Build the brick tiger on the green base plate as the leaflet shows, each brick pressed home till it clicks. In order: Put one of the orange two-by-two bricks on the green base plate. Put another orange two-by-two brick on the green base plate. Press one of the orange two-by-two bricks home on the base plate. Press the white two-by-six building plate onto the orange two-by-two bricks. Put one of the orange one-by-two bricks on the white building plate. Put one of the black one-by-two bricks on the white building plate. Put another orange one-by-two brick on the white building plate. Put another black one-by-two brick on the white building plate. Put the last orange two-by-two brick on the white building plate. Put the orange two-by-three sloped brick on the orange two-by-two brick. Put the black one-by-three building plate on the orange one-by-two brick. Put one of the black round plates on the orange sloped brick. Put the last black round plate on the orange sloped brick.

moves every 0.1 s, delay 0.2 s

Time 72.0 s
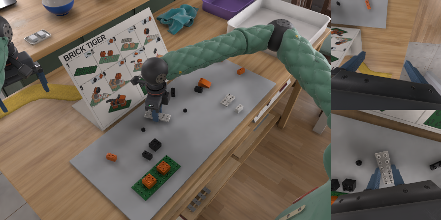C547 R490698426501600499528501596031e605646478 L400641392500600500424500435110e410638277

R502486473500487500500e485498496
R502495467500484500500e482500495
R501496466500483500500
R501496467500483500500
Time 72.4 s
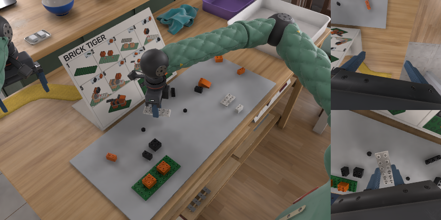C547 R490689418501600499514501599031e600641476 L400641392500600500424500435110e410638277

R501496468500484500500
R501495467499484500500
R501495467499483500500
R501496467500483500500
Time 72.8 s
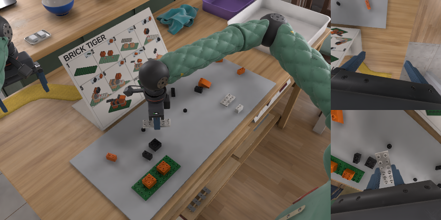C547 R490688403502600500488500599031e593641474 L400641392500600500424500435110e410638277

R501497467500483500500
R501498467500484500500
R501499467499484500500
R501499468499483500500
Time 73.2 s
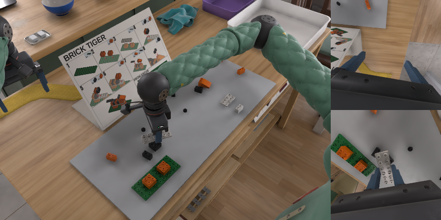C547 R490687389502600500463501593031e583640470 L400641392500600500424500435110e410638278

R502499467500483501500
R502499468500484501500
R501500468500484500500
R501507474500487500500
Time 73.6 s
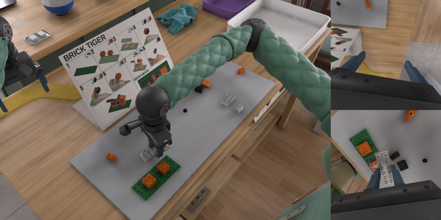C547 R491687375501600501441500580031e574641466 L400641392500600500424500435110e410638278

R501514481500491500500
R502515491499495500500
R502512497
R502506500
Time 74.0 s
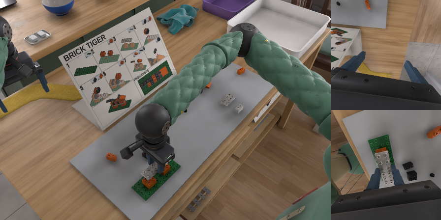C547 R490691364502600501427501569031e568644462 L400641392500600500424500435110e410638278

R501501500
hold
hold
hold
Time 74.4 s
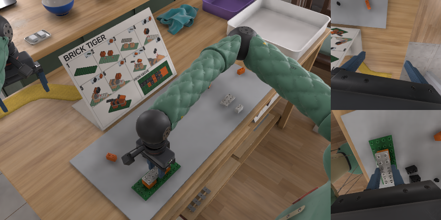C547 R491694364502600500427501568031e568646462 L400641392500600500424500435110e410638278

hold
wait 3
R501500501
R501502502
hold
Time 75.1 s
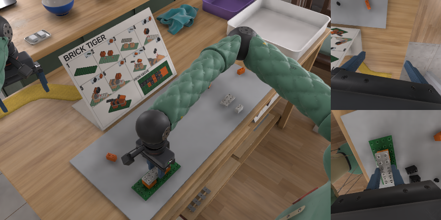C547 R490695365502600500427501568031e568646463 L400641392500600500424500435110e410638278

hold
R501499500
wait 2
R501500500501499500500
hold
R501501499
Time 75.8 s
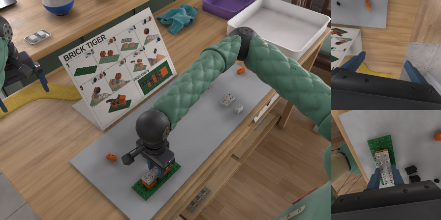C547 R490695365502600500427501568031e568646463 L400641392500600500424500435110e410638278

R501501499500500500500
R501501500
hold
hold
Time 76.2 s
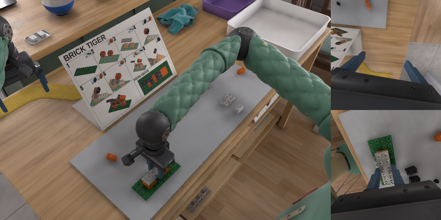C547 R490696365502600500426501568031e568646463 L400641392500600500424500435110e410638278

hold
R501501500
hold
hold
hold
R501502500
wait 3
R502501501
R502501500
R502502498
R501501498
hold
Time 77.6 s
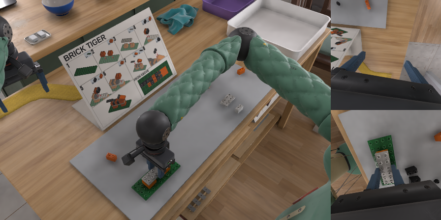C547 R490696365501600500426501568031e568646463 L400641392500600500424500435110e410638278

R500502499
hold
R500501500
R500501501
R501502502
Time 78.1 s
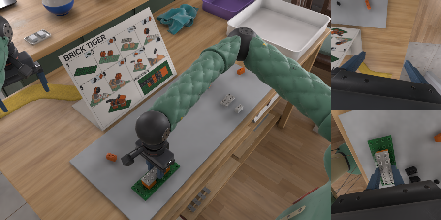C547 R490696365501600500426501568031e568646463 L400641392500600500424500435110e410638278

R503502502
R504501501
R504501501
R504502500
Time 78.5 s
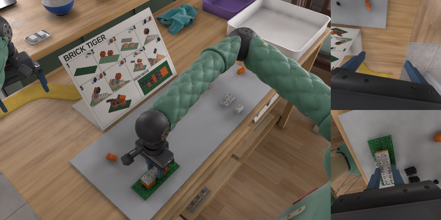C547 R490696365501600500426501568031e568647463 L400641392500600500424500435110e410638278

R504502499
R503501498
R503501497
R502502497
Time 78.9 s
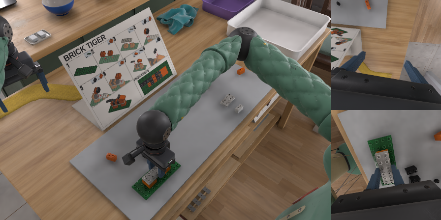C547 R491696365501600500426500568031e569646463 L400641392500600500424500435110e410638278

R500502498
R499501498
hold
R500502499
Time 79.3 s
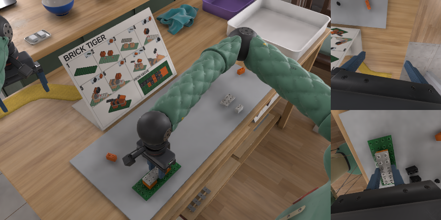C547 R491696365501600500426501568031e568646463 L400641392500600500424500435110e410638278

R499502501
hold
R501501502
hold
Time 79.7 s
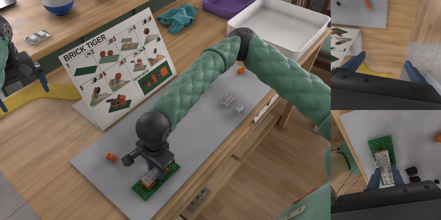C547 R490696365501600500426501567031e568647462 L400641392500600500424500435110e410638278

R502502502
R503502502
R504502501
R504501499
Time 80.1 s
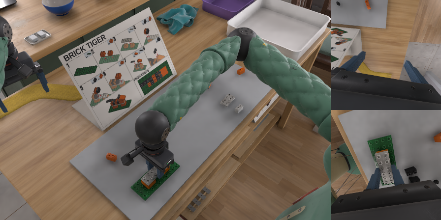C547 R490696365501600500426501568031e568647463 L400641392500600500424500435110e410638278

hold
R503502499
R502502498
hold
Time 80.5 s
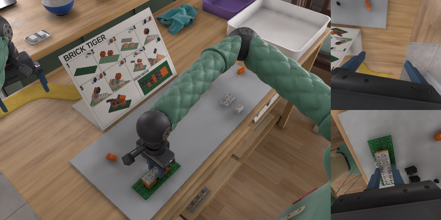C547 R490696365501600500426501568031e568647463 L400641392500600500424500435110e410638278

R501501498500501499500
R501501499500502499500
R501502500500500500500
R501502500501498500500
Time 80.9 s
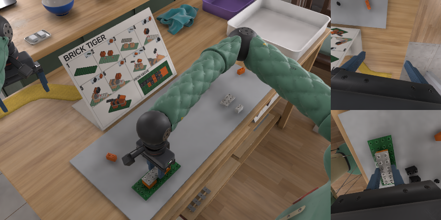C547 R490696365501600500427501568031e568647463 L400641392500600500424500435110e410638278

R501502500501496500500
R501501500500498500500
R501502500
R501502500500501500500
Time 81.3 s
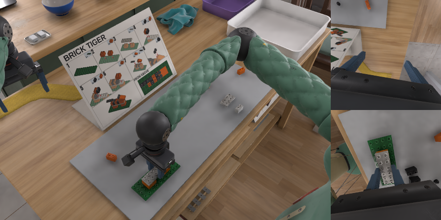C547 R490696365501600501425500566031e568647463 L400641392500600500424500435110e410638278

R501501500500503500500
R502501501
hold
R502502500
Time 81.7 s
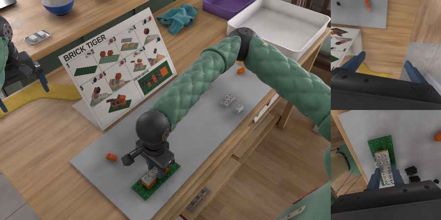C547 R490696365501600501427501568031e568647463 L400641392500600500424500435110e410638278

R502502499500498500500
R503502499500497500500
hold
R502501500
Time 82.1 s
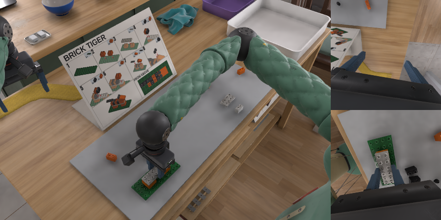C547 R490696365501600501426500567031e568647463 L400641392500600500424500435110e410638278

R501501499500500500500
hold
R501502499500502500500
R501502499500503500500
R501502498
R500501499500500500500
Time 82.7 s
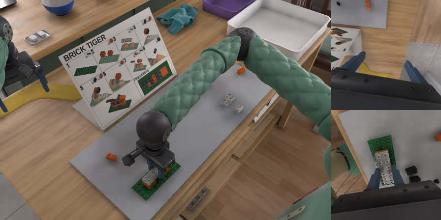C547 R490696365501600501427500568031e568647463 L400641392500600500424500435110e410638278

R500502500
R500502500500498500500
R500501501500497500500
R501501501500499500500
